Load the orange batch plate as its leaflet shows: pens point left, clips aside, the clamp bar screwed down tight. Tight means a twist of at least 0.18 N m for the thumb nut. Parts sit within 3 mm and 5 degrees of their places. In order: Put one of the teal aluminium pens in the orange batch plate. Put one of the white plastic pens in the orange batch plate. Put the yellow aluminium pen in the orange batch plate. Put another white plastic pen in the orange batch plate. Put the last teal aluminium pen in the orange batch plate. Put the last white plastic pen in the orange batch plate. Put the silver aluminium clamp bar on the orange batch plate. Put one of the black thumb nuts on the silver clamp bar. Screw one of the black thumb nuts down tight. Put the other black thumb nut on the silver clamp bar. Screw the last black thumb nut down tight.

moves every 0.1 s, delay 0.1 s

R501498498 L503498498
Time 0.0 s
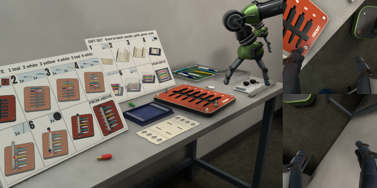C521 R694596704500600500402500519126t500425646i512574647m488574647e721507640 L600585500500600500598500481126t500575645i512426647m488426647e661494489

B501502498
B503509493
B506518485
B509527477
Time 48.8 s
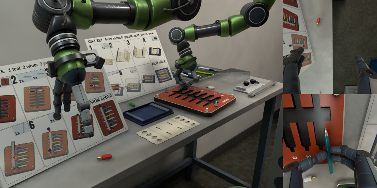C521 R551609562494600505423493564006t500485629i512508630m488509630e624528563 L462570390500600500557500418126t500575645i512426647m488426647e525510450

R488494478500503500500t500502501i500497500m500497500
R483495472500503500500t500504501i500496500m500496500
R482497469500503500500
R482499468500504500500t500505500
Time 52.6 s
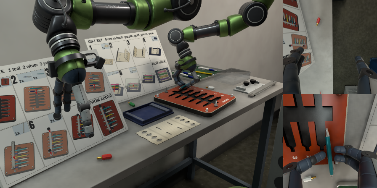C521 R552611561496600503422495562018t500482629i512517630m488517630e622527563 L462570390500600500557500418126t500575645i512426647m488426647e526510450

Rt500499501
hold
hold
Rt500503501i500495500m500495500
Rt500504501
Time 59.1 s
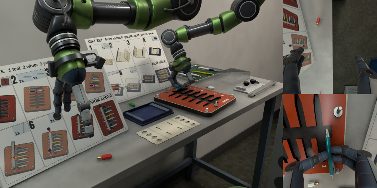C521 R545610554500600500424500565005t500488628i512510630m488510630e613522562 L462570390500600500557500418126t500575645i512426647m488426647e526510450

R482499478500503501500
R483499479500503501500
R486499481499503501500
R489499485
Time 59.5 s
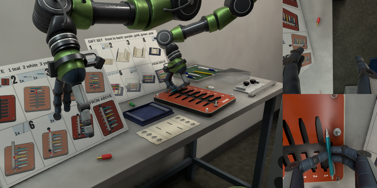C521 R539610547500600500426500568005t500488628i512510630m488510630e605517560 L462570390500600500557500418126t500575645i512426647m488426647e526510450

R493499490
R497499495500501500500
hold
hold
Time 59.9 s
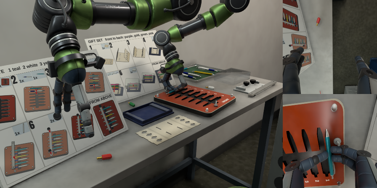C521 R536610544500600499427500569005t500488628i512510630m488510630e600513558 L462570390500600500557500418126t500575645i512426647m488426647e526510450

Ri500498499m500498500
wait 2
R502500498
R504501497
R508501493
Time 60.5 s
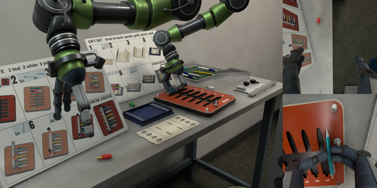C521 R536610544500600500428500569004t500488628i512509630m488510630e599512558 L462570390500600500557500418126t500575645i512426647m488426647e526510450

R512500490
R512500490
R509500494
hold
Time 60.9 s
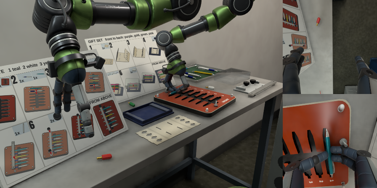C521 R539611542500600500428500569003t500489628i512509630m488509630e603515557 L462570390500600500557500418126t500575645i512426647m488426647e526510450

Rt500502500i500499500
Ri500499500m500499500
Ri500499500
Rt500501500i500498500m500498500
